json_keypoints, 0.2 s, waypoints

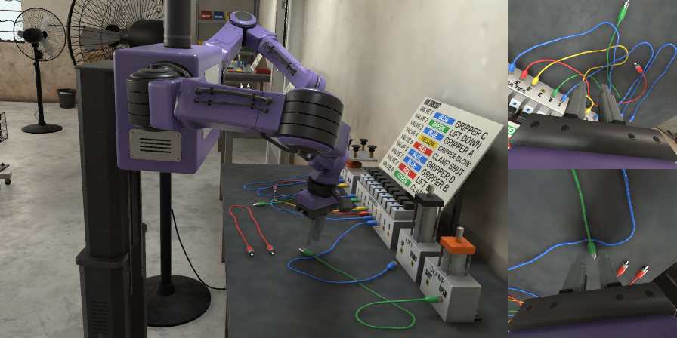R 383 -31 53, -10 10 -99, -69 -72 0, 23. L 378 310 163, 6 4 -100, -61 80 0, 23. Base. Camera 305 -1079 541, -6 95 -30, 100 8 5
{"right": {"points": [395.1, -42.3, 171.4, 398.0, -15.2, 52.6, 367.9, -46.5, 52.6]}, "left": {"points": [370.9, 304.6, 283.1, 364.5, 326.8, 163.3, 390.8, 292.2, 163.4]}, "base": [0.0, 0.0, 0.000]}

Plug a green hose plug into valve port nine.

{"right": {"points": [394.0, -41.0, 160.3, 396.1, -13.8, 41.4, 366.7, -45.6, 41.5]}, "left": {"points": [370.9, 304.1, 283.3, 364.4, 326.3, 163.6, 390.7, 291.8, 163.6]}, "base": [-0.1, 0.0, 0.000]}
